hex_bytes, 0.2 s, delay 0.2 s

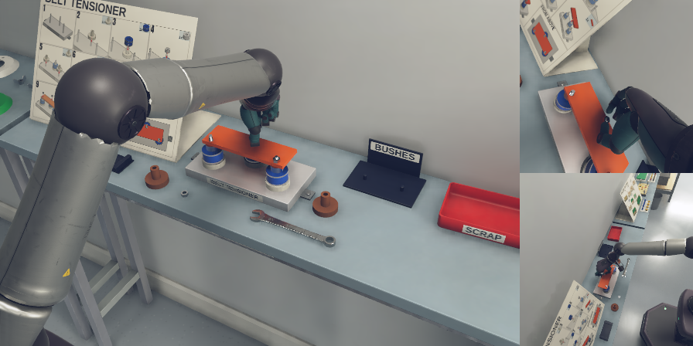R -51 682 927, 1 100 -2, -8 2 100, 9, tips 17 30 106, 18 64 108, 6 44 74, -10 40 66, -21 39 59. Base. Camera 1641, -4 64 77, 100 6 0

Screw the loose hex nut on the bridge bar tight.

7F680082C8007FC4C2E5E800800800800800800800800800800800800800800800800800800
